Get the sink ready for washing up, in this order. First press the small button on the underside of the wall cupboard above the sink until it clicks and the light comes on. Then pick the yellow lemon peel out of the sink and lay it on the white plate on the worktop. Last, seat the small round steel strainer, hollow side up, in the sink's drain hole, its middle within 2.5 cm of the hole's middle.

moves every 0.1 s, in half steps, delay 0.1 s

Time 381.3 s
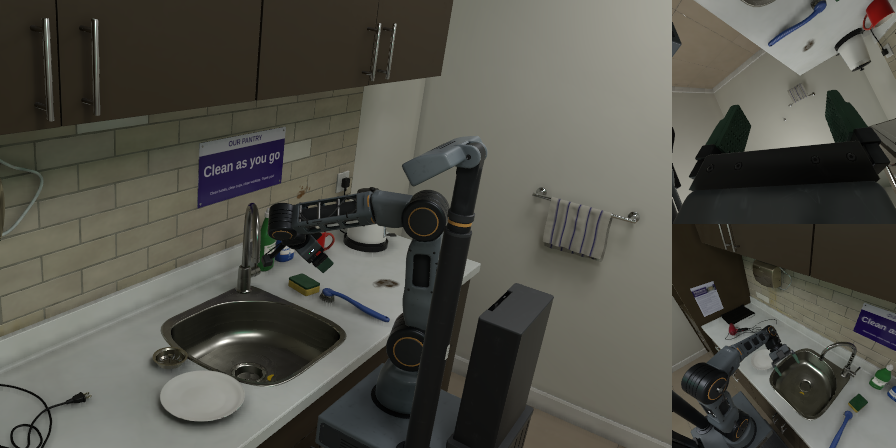C521 R508669634544566561439471574094e564616582

hold
R500498500499500504500
R497496501499498510500
R493494502498496518500
R491490503497496527500
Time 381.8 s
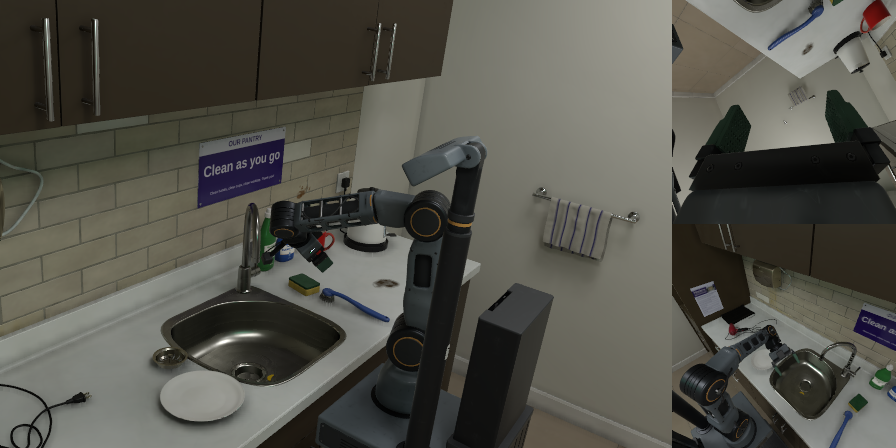C521 R507669634539568562440469573094e566616581

R488488504497494533500
R488486504499494535500
R488484504499494535500
R486484504497494535500
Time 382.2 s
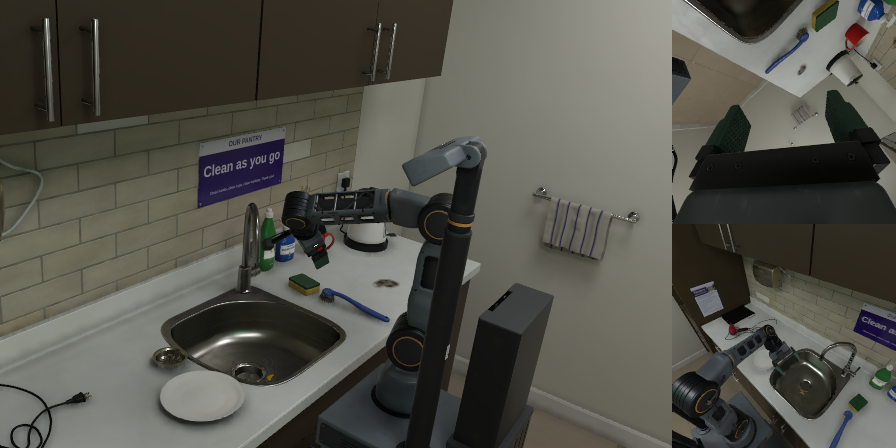C521 R505666635522576562445457572094e573616579

R486484504496494537500
R486484504498496537500
R486482504498496537500
R485480506499496535500
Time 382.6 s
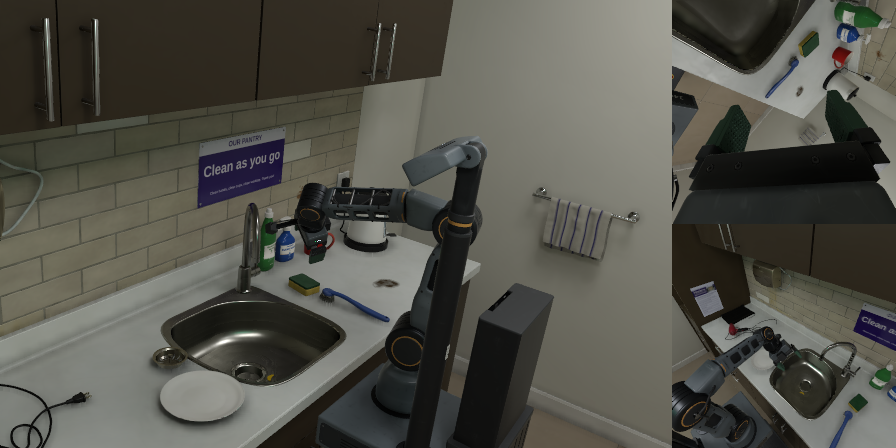C521 R501662635495579561458443571094e581617576

R485480506501496536500
R485480506501496536500
R486478504501496536500
R485478506500498538500
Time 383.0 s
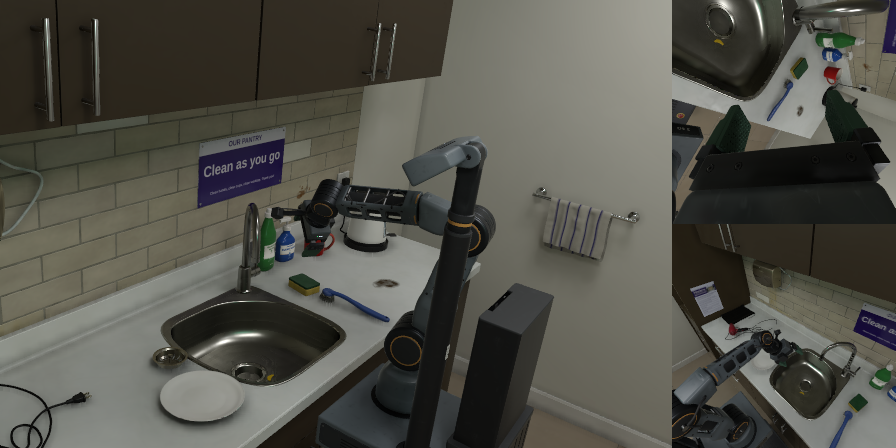C521 R499659637475576560471435570094e588618572

R485476506501498536500
R485476506501498536500
R486476504501498536500
R486476504501498536500
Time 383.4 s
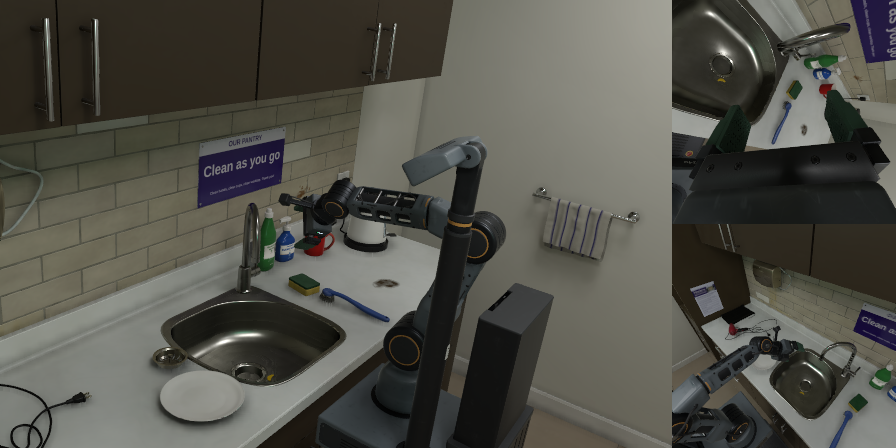C521 R495653638452564560491428569094e592620568

R485474506500498538500
R485472506501498536500
R485472506503498537500
R485472506503498537500
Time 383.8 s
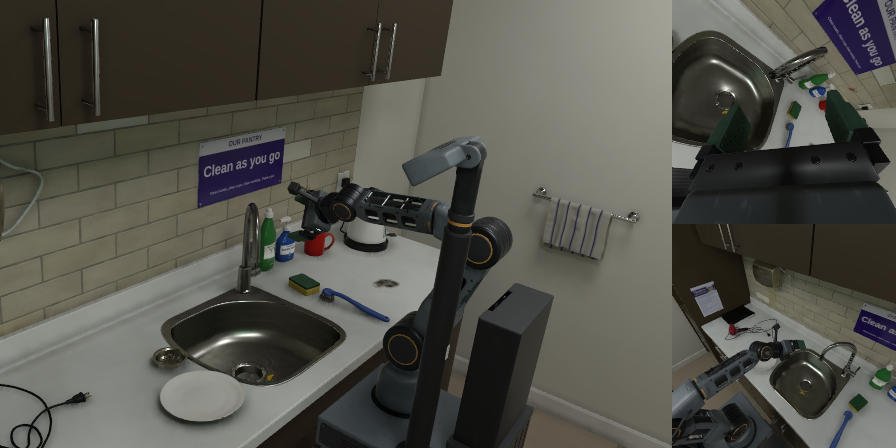C521 R492647639436548560510428569094e595622564

R485474506501498536500
R485472506501498536500
R487472506503498537500
R488470504503498537500
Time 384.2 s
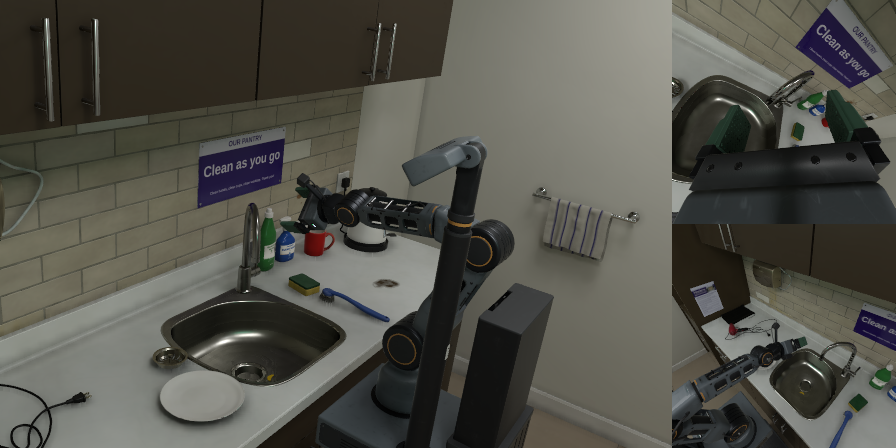C521 R489642640425530559527432568094e595622562

R486470504501496536500
R487470506503498537500
R487470506503498537500
R487470506503498537500
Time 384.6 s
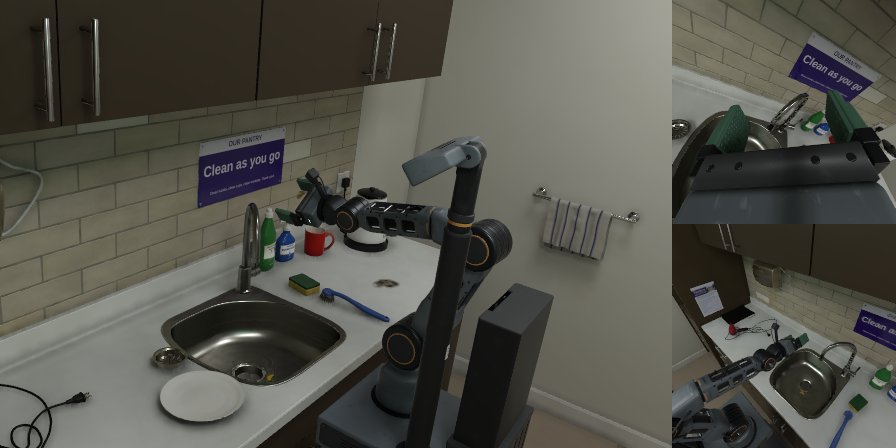C521 R486634642419505558545442568094e593622562

R487468506501498536500
R487468506501498536500
R490470505503498535500
R490472505504498533500
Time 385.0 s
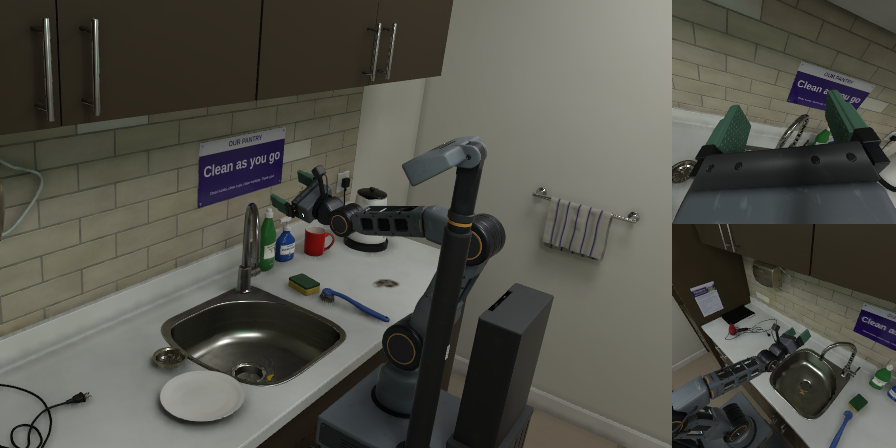C521 R484627643420482557558456568094e590620564

R492478504501498528500
R495484503502498520500
R497490501503500511500
R497496501501500504500
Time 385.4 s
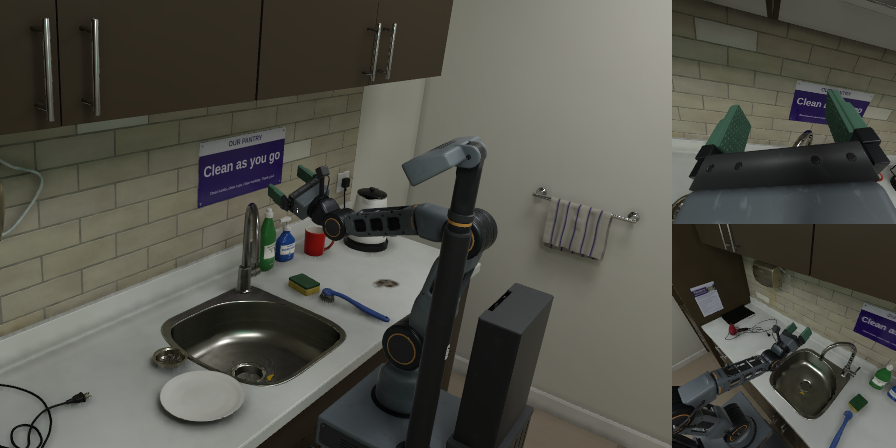C521 R482623644424467556564465568094e586619568

hold
hold
R499498502500500500491
R485488512498498506500
R468476527498496512473
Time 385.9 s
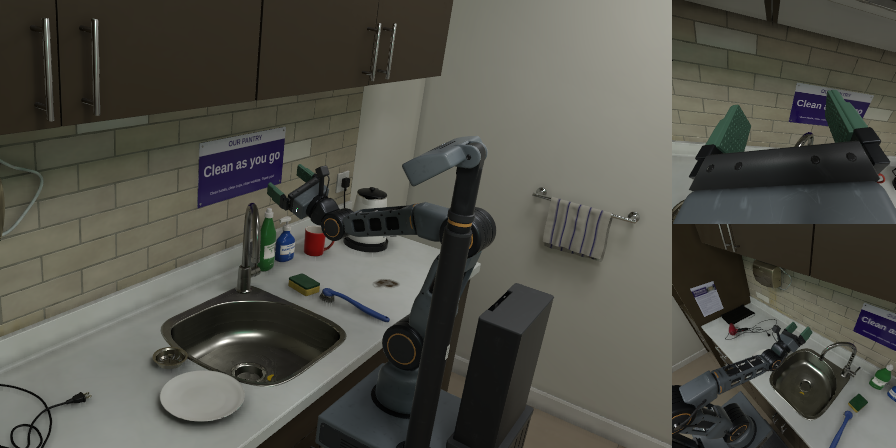C521 R482622644424466556565466568094e585618568

R448462542497496520500
R439452551497494527460
R434446554498490531466
R433444556500490532462
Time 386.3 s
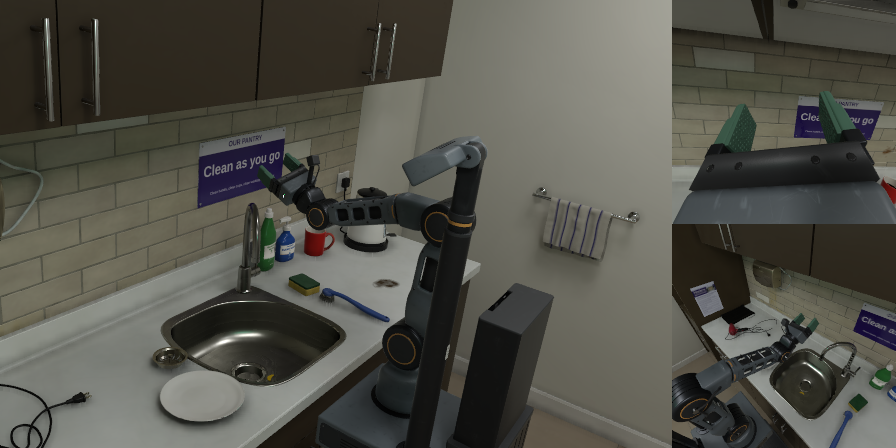C521 R472614652428456554567477571075e574616577

R436442552502490532500
R444438547503488535476
R456434536508488534500
R466434527508490532500
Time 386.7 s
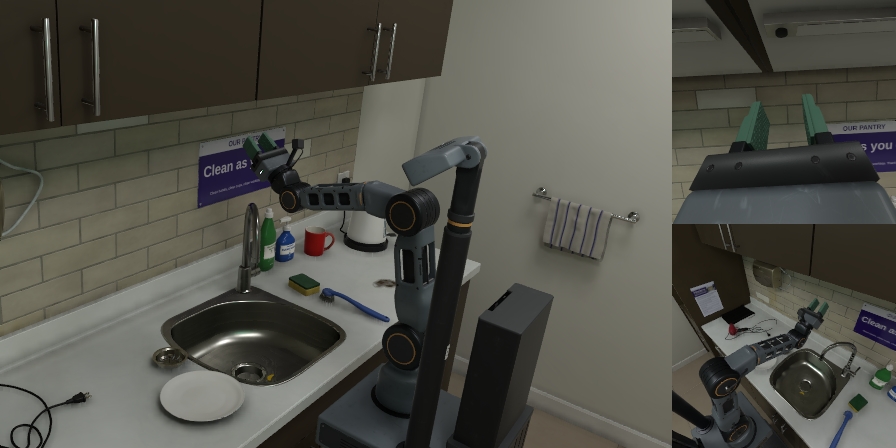C521 R458601664437439547564493576039e556617590

R480448515507492523500
R489462507505496516500
R497478503503498509500
hold
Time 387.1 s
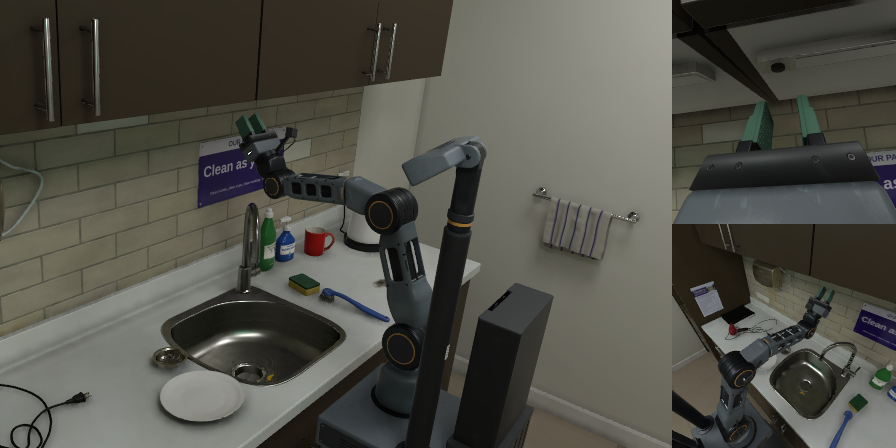C521 R453589668447425540560500580033e546621597

hold
hold
R500498500500500500468
R499494502
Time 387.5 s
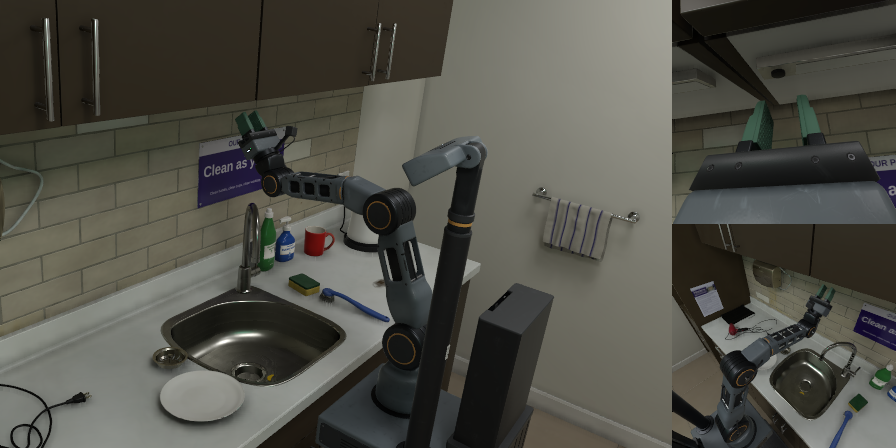C521 R453589668448425540560500580033e546621598

R497490501
R497488501
R497488501
R499490502
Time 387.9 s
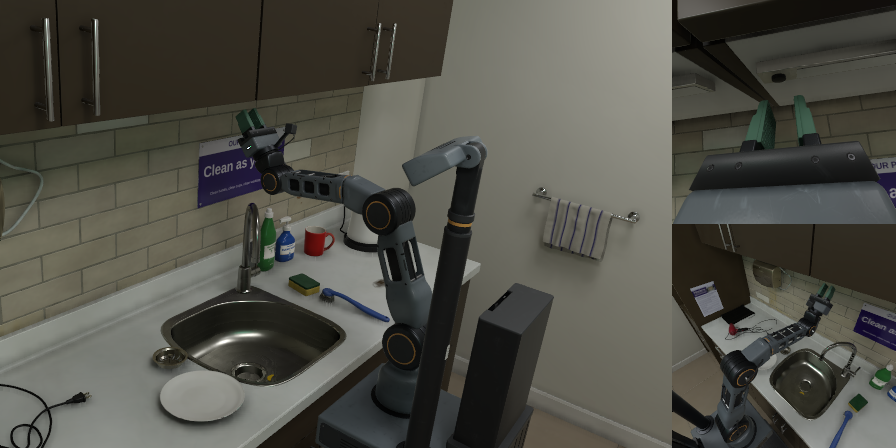C521 R452587668448425540560500580022e546621598

R499490502
R500488500
R500488500
R500490500
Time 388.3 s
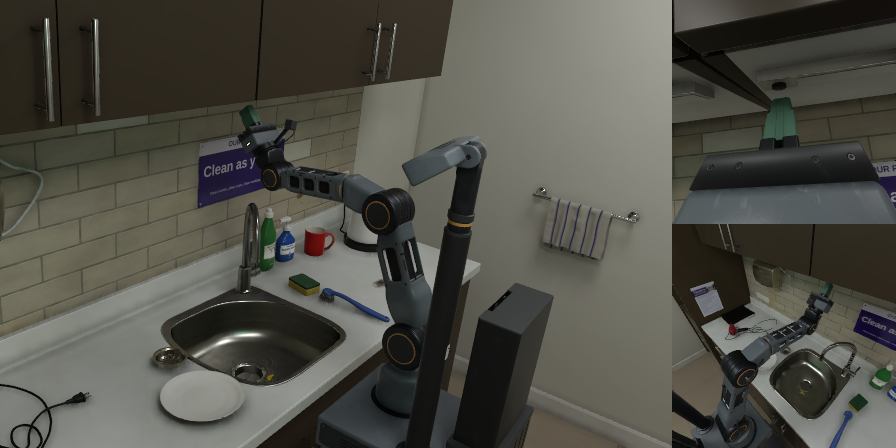C521 R452584668448425540560500580000e545621598

R500492500
R500492500
R500490500
R500490500
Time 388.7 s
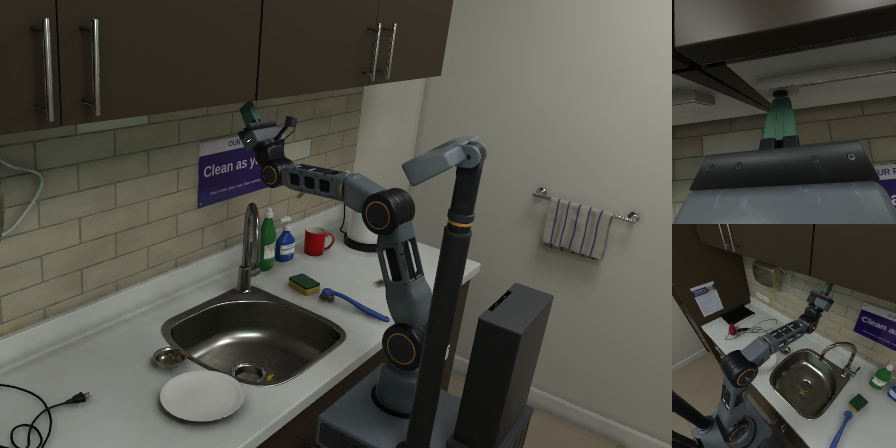C521 R452582668448425540560500580000e545621598

R500490500
R500488500
R500500500
hold
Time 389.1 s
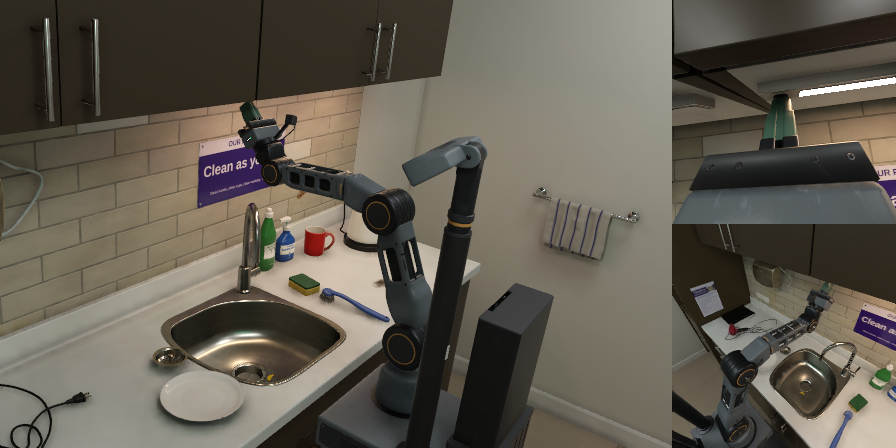C521 R452582668447425540560500580000e546621598

hold
hold
hold
hold
R503510499
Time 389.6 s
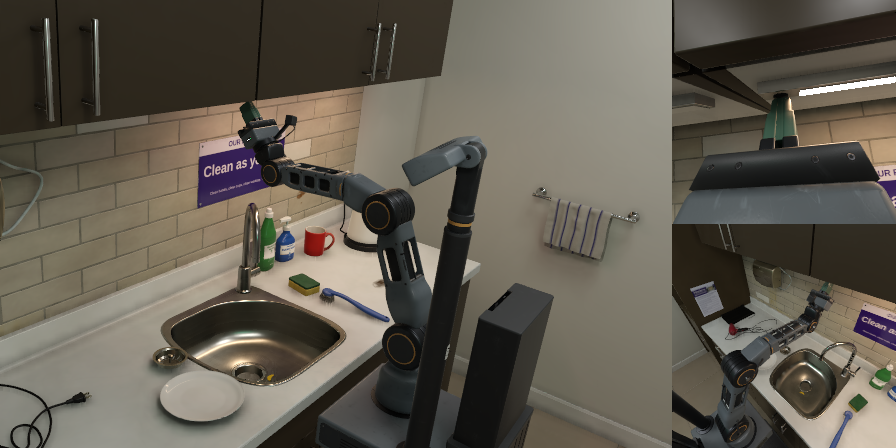C521 R452582668448425540560500580000e545621598

R506524496
R511536493
R513542492
R511528493
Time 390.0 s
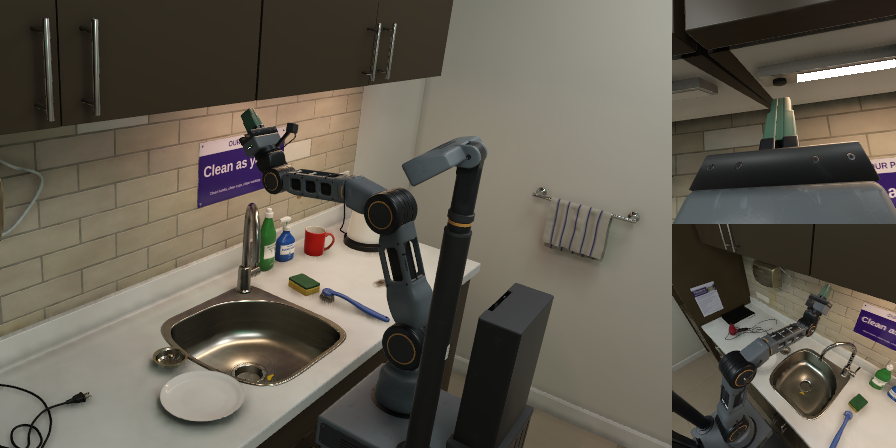C521 R454588667448425540560500580000e547621597

hold
hold
hold
R502510501497498497500
R503522499492496493510
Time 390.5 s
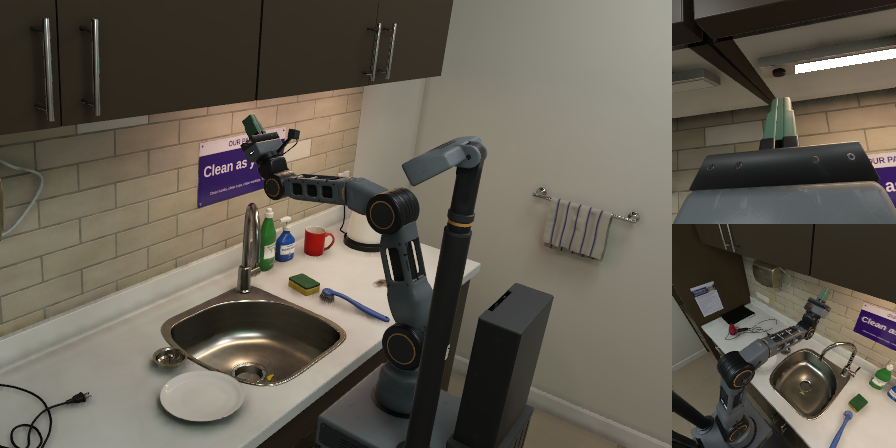C521 R455590666448425540560500580000e548620596

R508538496487492487506
R510552495480488483507
R513564494475488481500
R513570494473488480506
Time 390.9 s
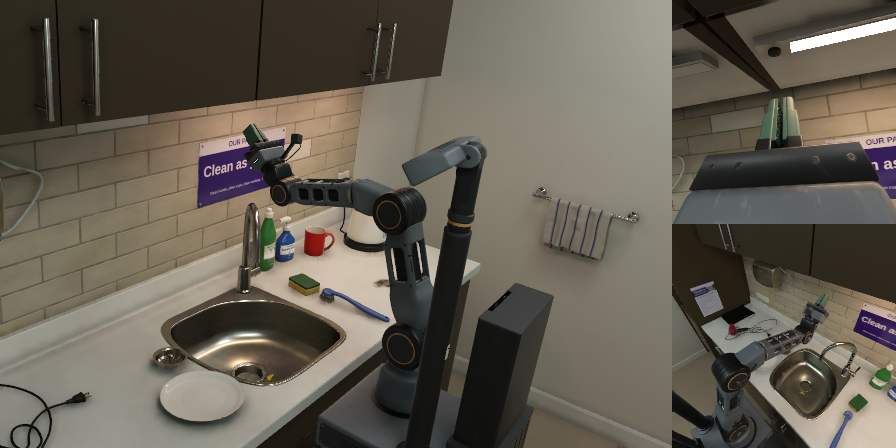C521 R456598666439434543555503583002e552619593

R513574492473488480500
R515576492471488480500
R517578493468490481500
R517578493468492481504
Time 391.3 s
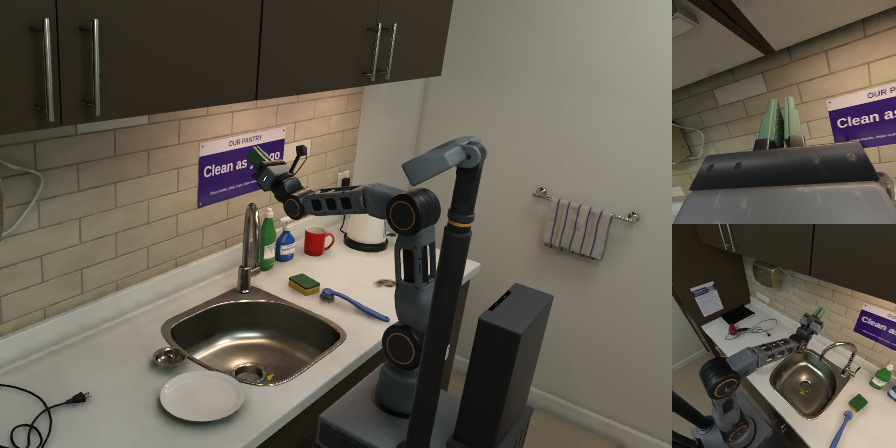C521 R459612664428450548549512586006e559617588

R515578492468492481500
R515578492470494484500
R517580493468496483500
R517582493468496483503
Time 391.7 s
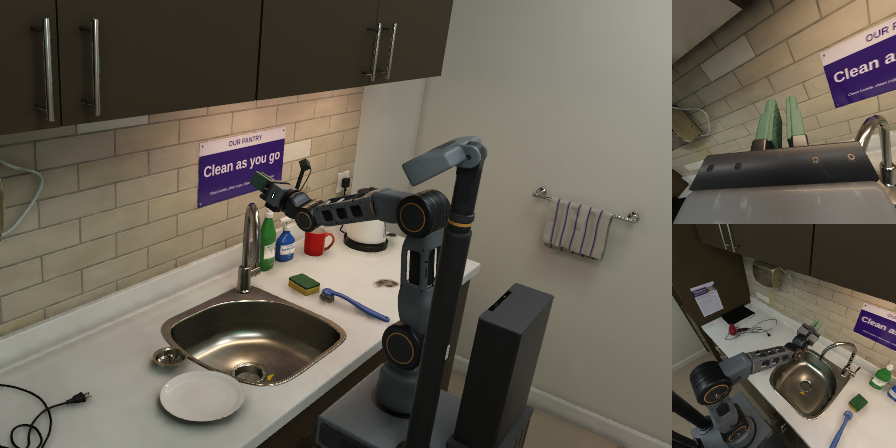C521 R463632662419476553546528584010e564616585

R518582491468498483500
R517584493468500483500
R515582492468502483500
R515584492468502483503
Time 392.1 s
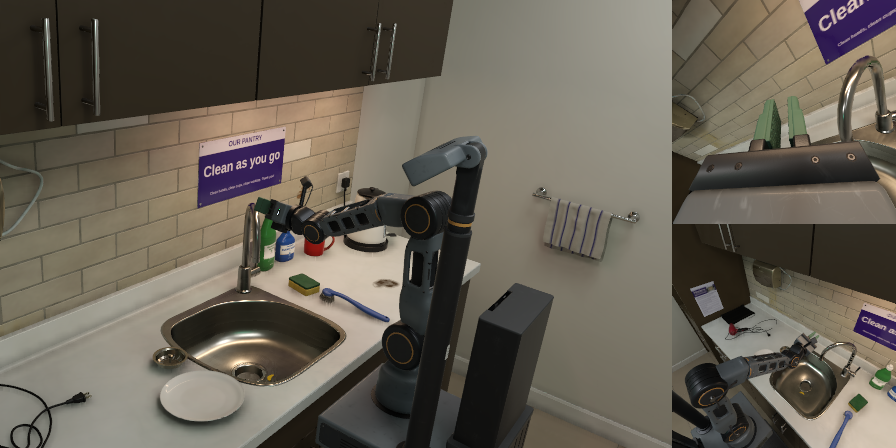C521 R466650660416499555549542576013e566616583

R515586492466504480500
R517586493466506480500
R515584492468506481500
R515586494470506482503
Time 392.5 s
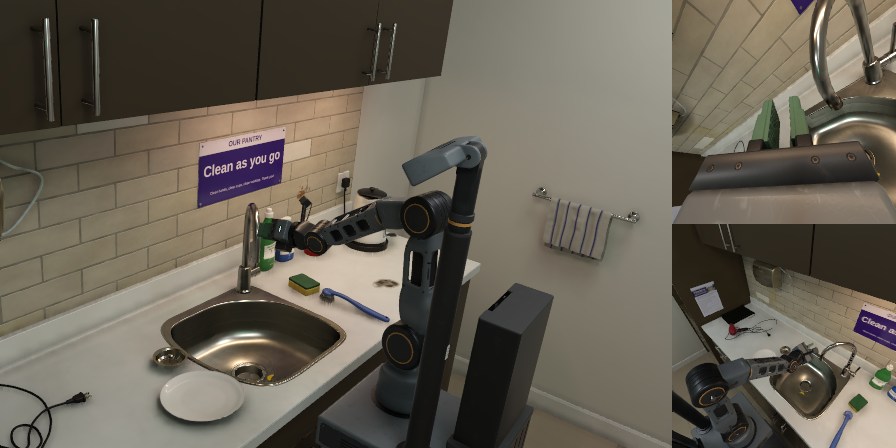C521 R469666659419521554556551565016e566616583

R515586494470508482500
R515586494471510480500
R515586494471512480500
R514588496471512480503
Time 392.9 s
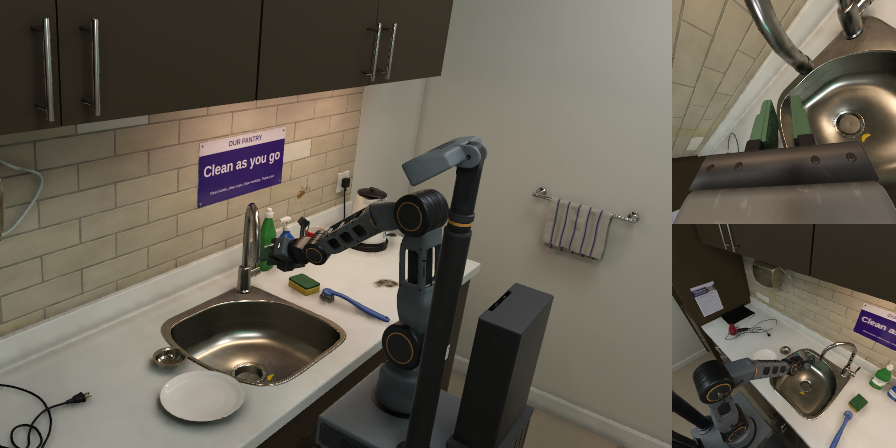C521 R473685658426544551567556549019e562616587

R514590496472512478500
R514588496474514477500
R513588494476514477500
R513586494478514478503
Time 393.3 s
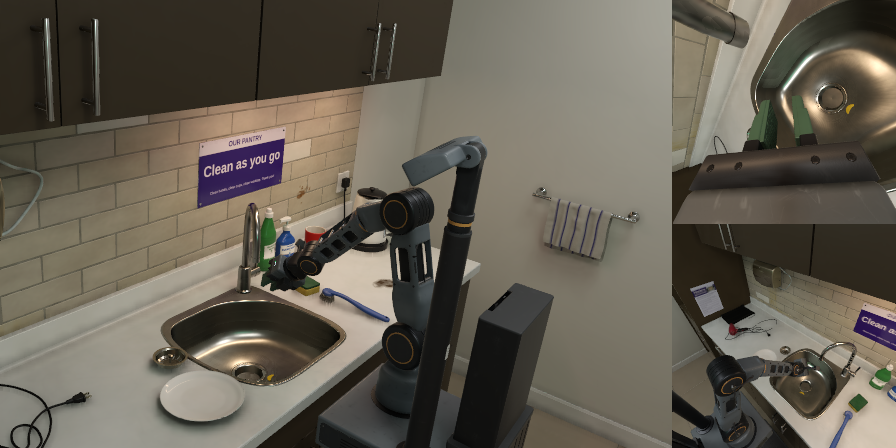C521 R476707657441568545581552528022e554618593

R512576496482512479500
R509564497487512481500
R509560497489512484500
R509570497487514481500
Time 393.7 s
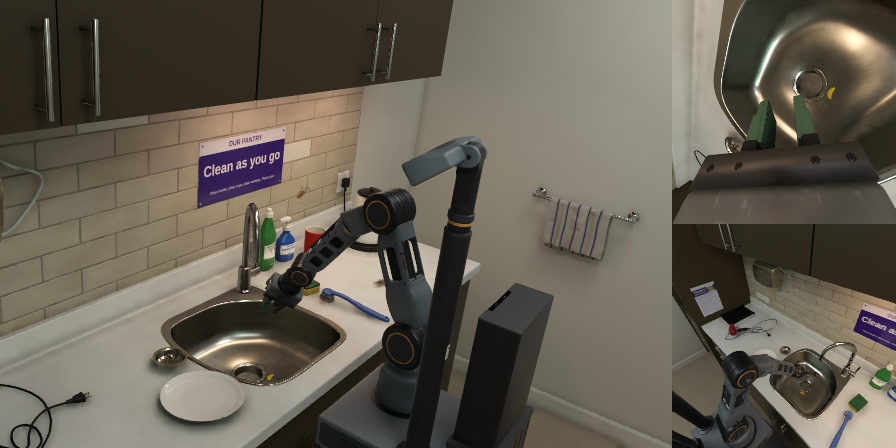C521 R478723656457582539590541513025e545622600

R512586496485516476500
R514596496486518472503
R514600496489520471500
R511596497492520472500
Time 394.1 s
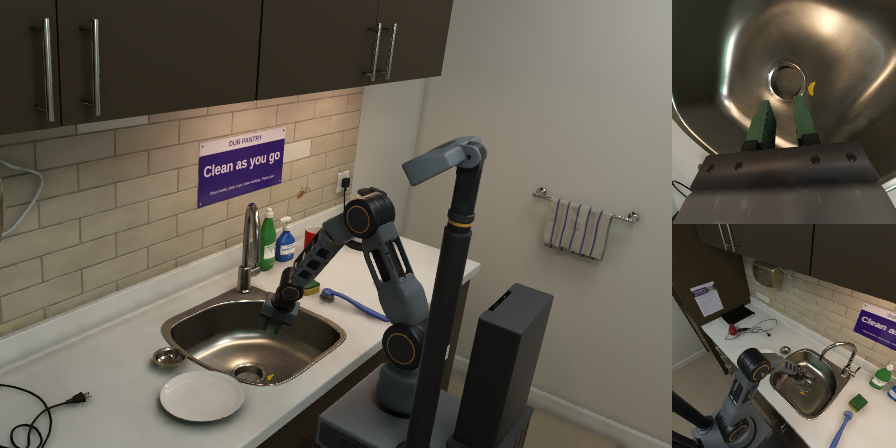C521 R481741655476591533597526498025e534629607

R509596497495518471500
R509592499498516474500
R506584500501516477500
R506566500502512482500
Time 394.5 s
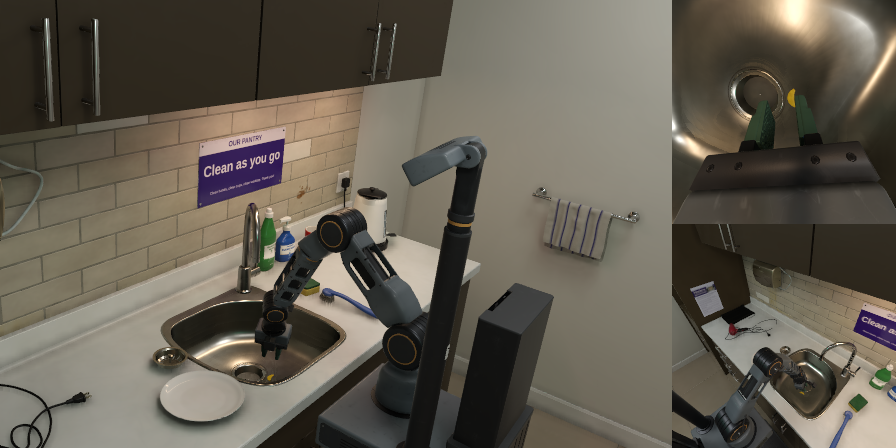C521 R483762655501595531599505483028e519644614

R503546499502508488500
R502524501502504494500
R500508500503502499500
hold
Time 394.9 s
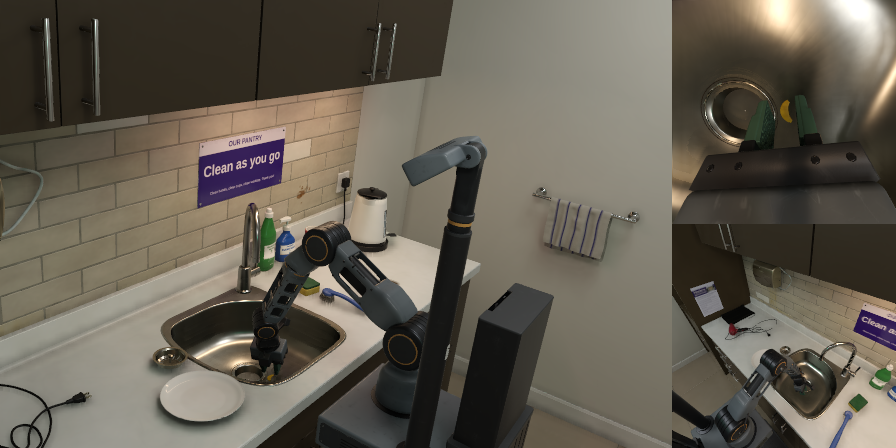C521 R484773655512594531597495477028e513653617

hold
R500500500500500500496
R500502500
R499506497
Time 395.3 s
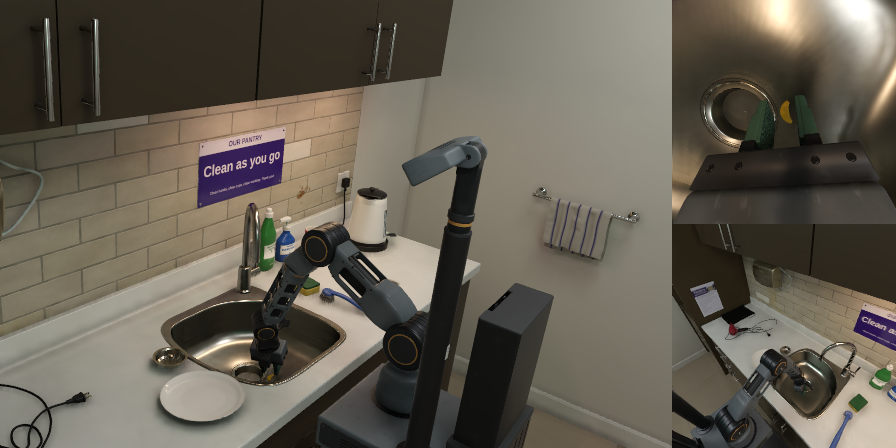C521 R484773655513594532597495476028e512653616

R497510497
R499510497
R500510500498500499500
R500510500
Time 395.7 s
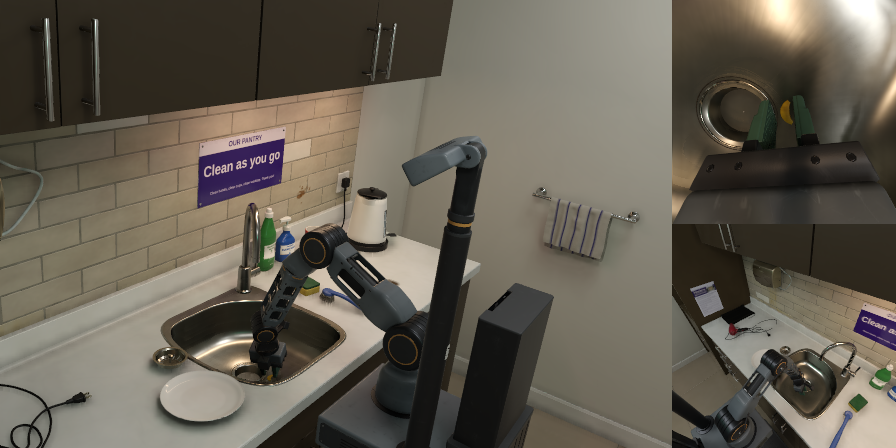C521 R483775654513594532597495476024e511655616

R500508500
R500506500
R500508500
R500508500
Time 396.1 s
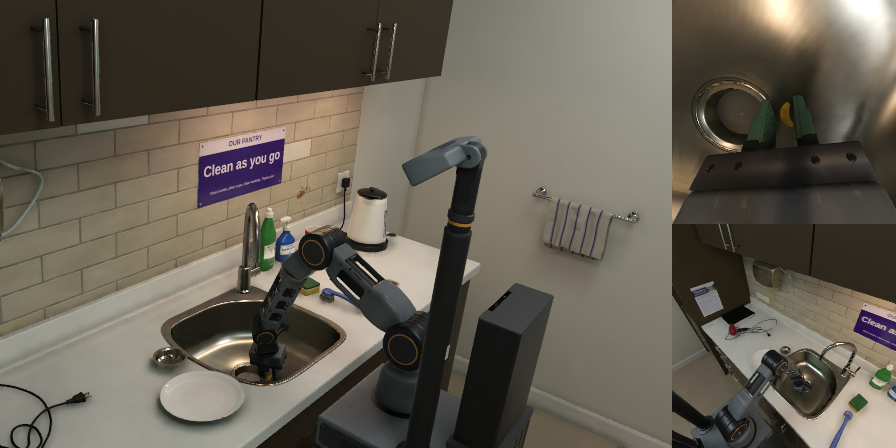C521 R483777654513594531597495476024e511656617

R500508500
R500512500
R500500500
hold
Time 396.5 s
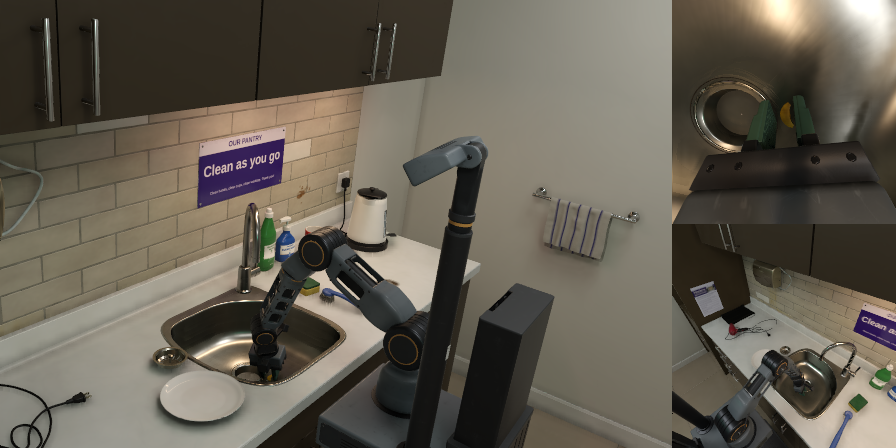C521 R483777654513594531597495476025e510657617

hold
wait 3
R500500500500500500484
hold
hold
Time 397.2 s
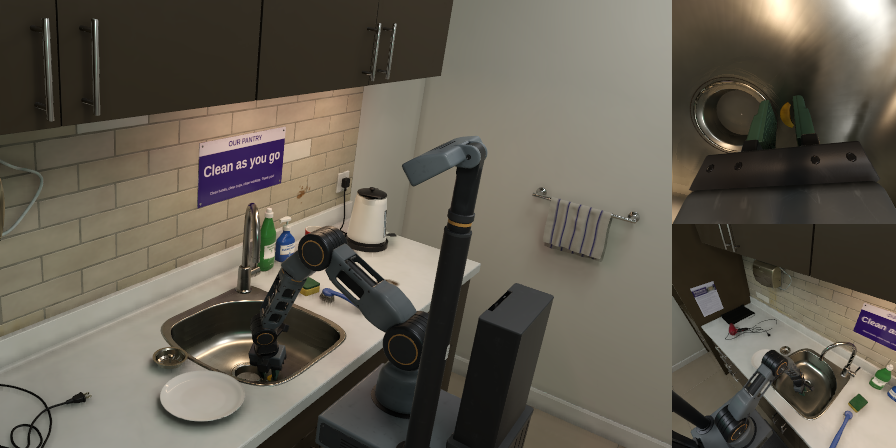C521 R483777654513594531597495476024e511657617

hold
hold
hold
hold
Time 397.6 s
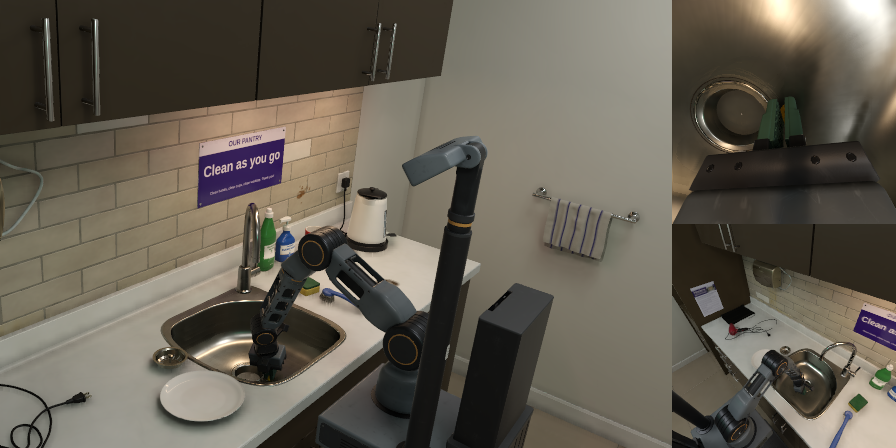C521 R483777654513594531597495476007e511657617

hold
R500498500
R500492500
R500476500
R500456500
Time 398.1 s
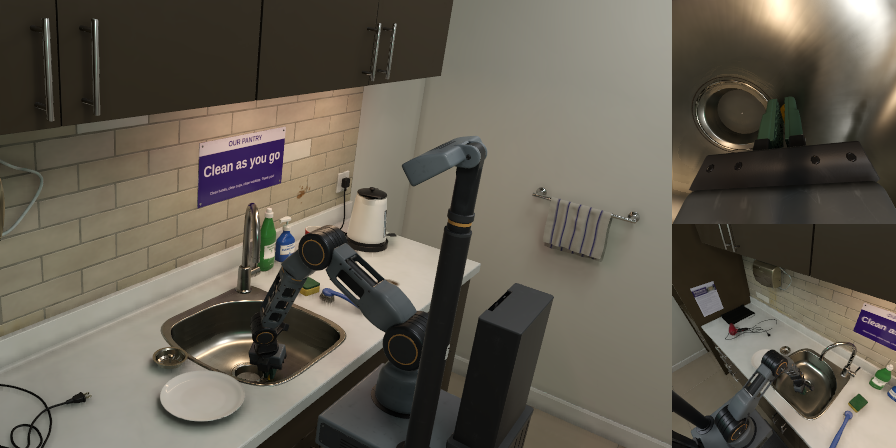C521 R483776654513594531597494476007e511656617

R500456500
R500478500
R499496502500500500500
hold
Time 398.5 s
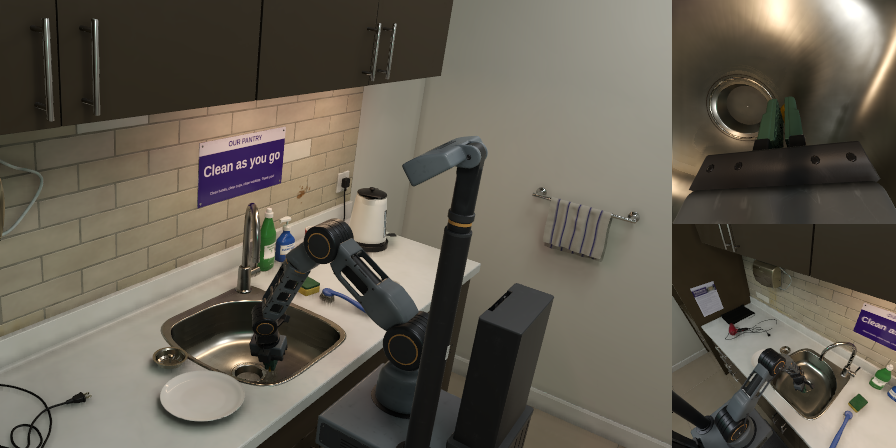C521 R483769654513594531597495476007e514651615

hold
R497480495501496503500
R493454489501490504500
R491428484502486507500
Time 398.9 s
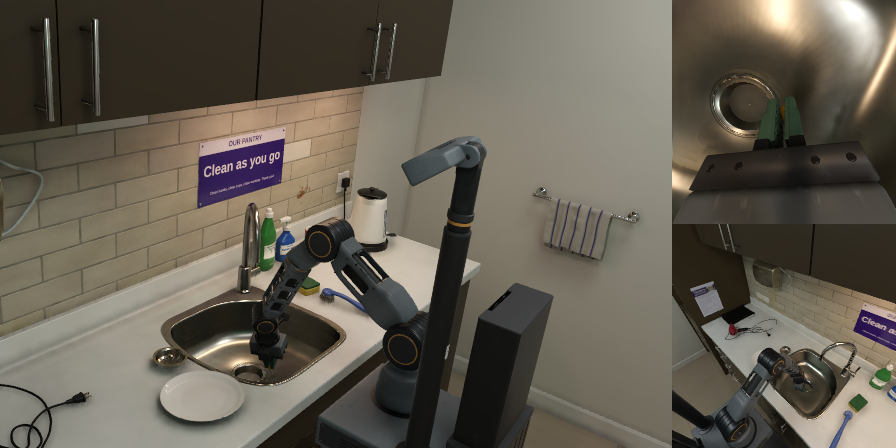C521 R483766654511594532598496478007e514649615

R488414479504482508500
R483408469506478508500
R477410461505474510500
R472420451504470508500
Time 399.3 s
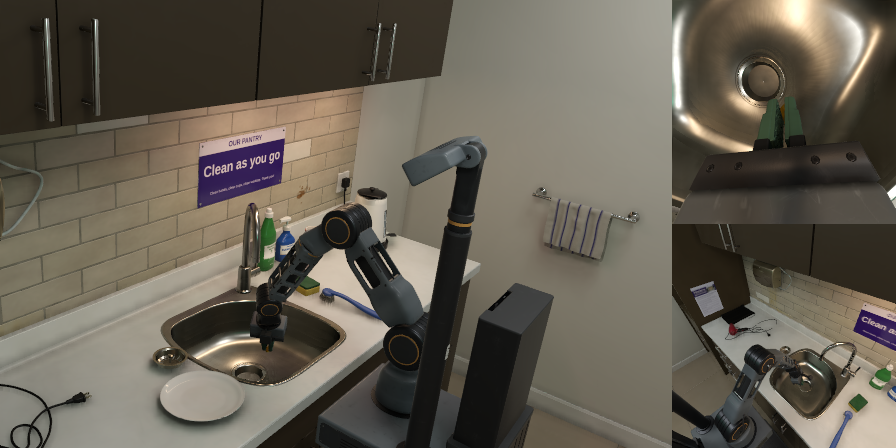C521 R480748648500593536600503493007e523636606

R469430441503466505500
R465444434503466505500
R466458432503466505500
R463470427502464501500
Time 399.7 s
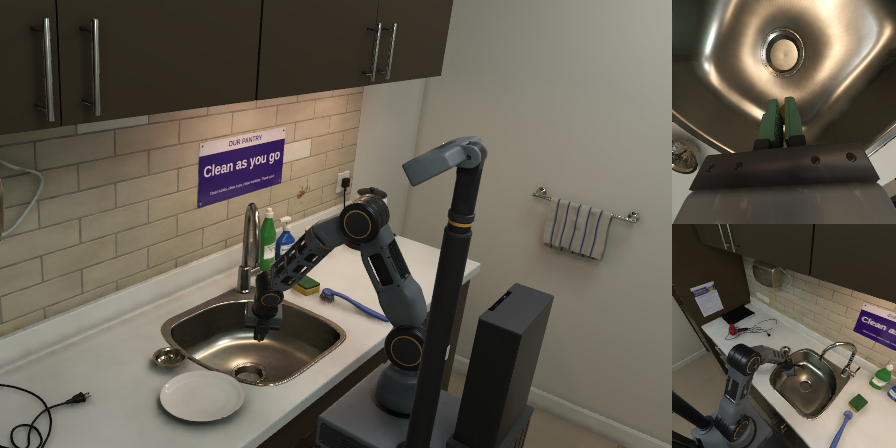C521 R474735637488592537599507515007e532627596

R464480425502464501500
R463490422500464500500
R463496420501464498500
R460500417501464498500
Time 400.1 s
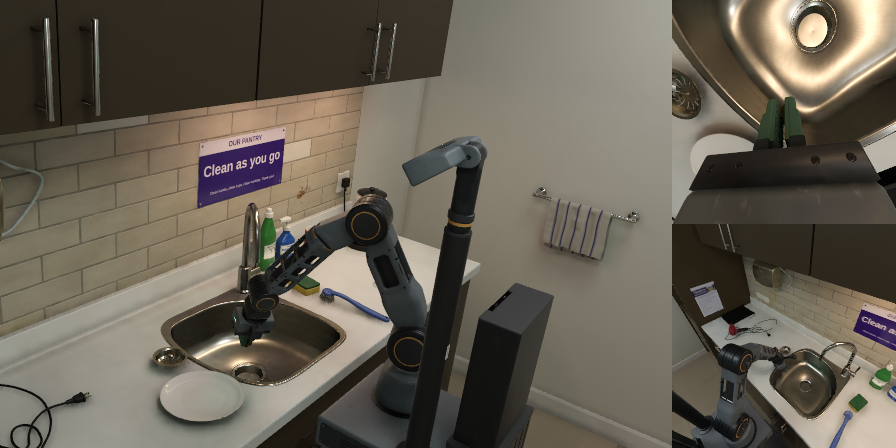C521 R465729618476591533589507545007e534624589

R462502418501464498500
R462502418501464498500
R461500415502464501500
R460502413502464501500
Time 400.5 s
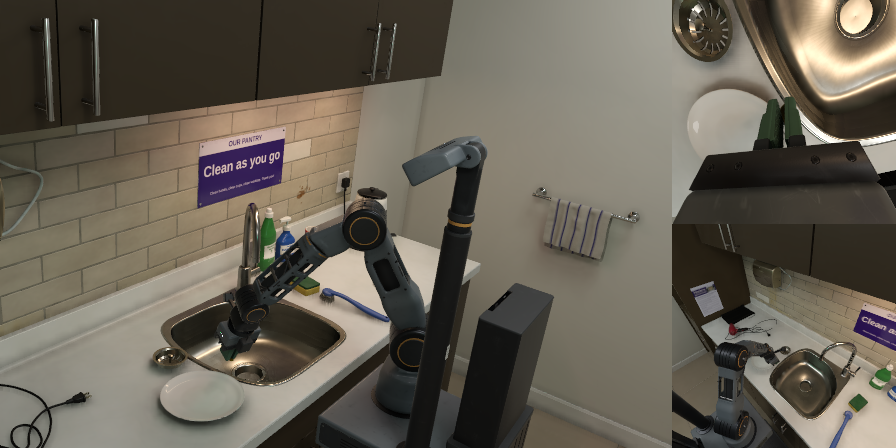C521 R457730602470591528576505565007e532625583

R460506413503464499500
R462516418501466498500
R467526423501468496500
R474538439501474496500
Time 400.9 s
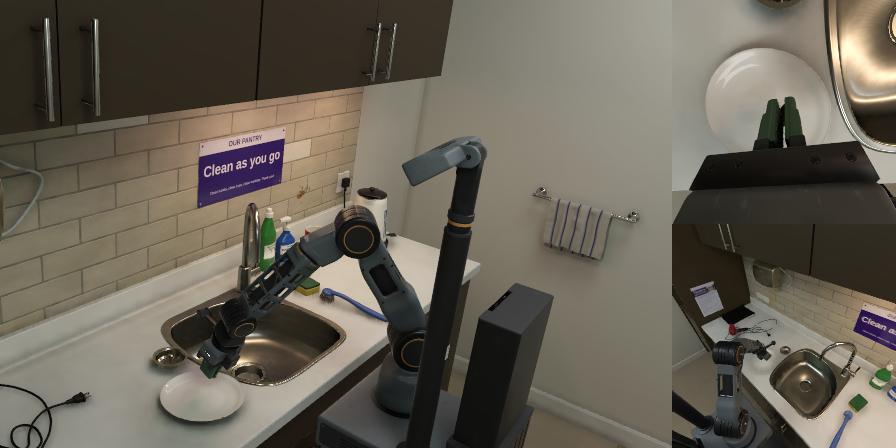C521 R449731583464591521557503582007e527628577

R482546458502482494500
R492538480501490496500
R497526495500496500521
R500512500
